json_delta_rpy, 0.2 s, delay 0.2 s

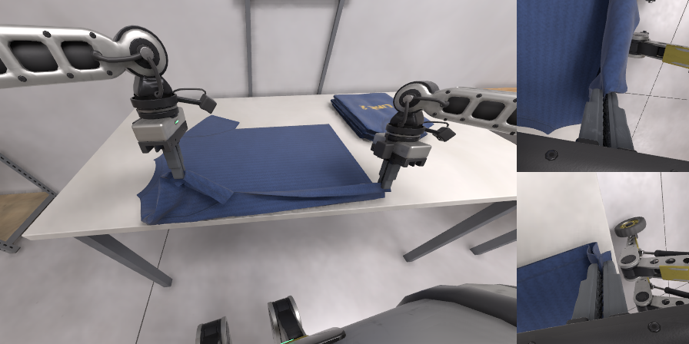R 324 -416 58, -31 5 -95, -93 16 32, 4. L 412 82 139, -21 4 -98, -97 16 21, 3. Base. Head -14 46. Camera 118 -20 404, 68 -17 -72, -25 -97 0

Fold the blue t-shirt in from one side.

{"right": {"position": {"x": 8.6, "y": -1.1, "z": -2.2}, "rotation": {"roll": 0.3, "pitch": 2.6, "yaw": 0.0}, "grip": 0.01}, "left": {"position": {"x": 21.1, "y": -3.4, "z": -9.6}, "rotation": {"roll": 0.1, "pitch": 0.6, "yaw": 0.0}, "grip": 0.01}}
